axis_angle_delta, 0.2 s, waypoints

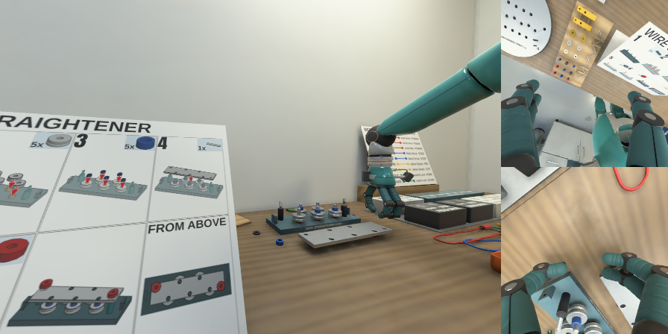R 293 -678 37, -1 0 -100, -64 77 1, 46, tips 0 -32 129, 12 31 131, -12 31 131. L 487 283 377, 0 0 -100, 0 -100 0, 126, tips 0 75 145, 12 -74 147, -12 -74 147. Base. Head -41 2. Camera 175 -60 200, 75 -66 -4, -66 -75 0

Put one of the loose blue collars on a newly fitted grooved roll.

right position: 1.5 1.3 1.6; rotation: 0.45 0.78 0.43 0.1; gripper: 4.6; thumb: 0.0 0.0 0.0; index: 0.0 0.0 0.0; middle: 0.0 0.0 0.0
left position: 0.0 0.0 0.0
base: 0.0 0.0 0.0
head: 0.1 0.0
